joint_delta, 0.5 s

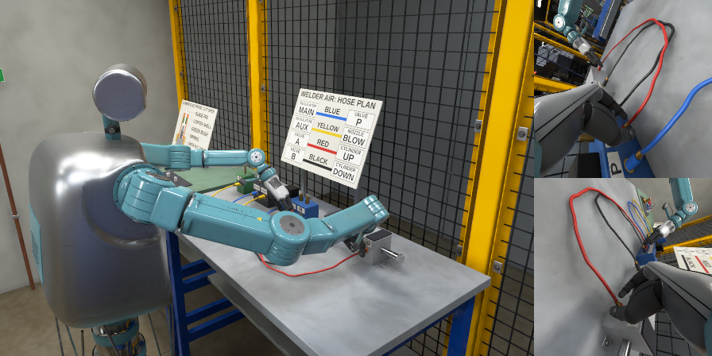R joints 71 38 -56 50 101 -66 -101, 648 -299 902, 43 0 -90, 0 100 -1, 10, tips 15 29 124, 15 65 125, 6 44 74. L joints 77 15 -70 51 91 -56 -72, 648 57 901, 33 0 -95, 0 100 0, 11, tips 15 -29 124, 15 -66 125, 6 -44 73. Torso joints 301. Base. Camera -195 -1062 1534, 53 78 -34, 82 -57 -2

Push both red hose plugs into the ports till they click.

R460597524684495549563520t500486500i500514500m500500501 L510605459723426563634520t500514500i500486500m500500501 B500500500
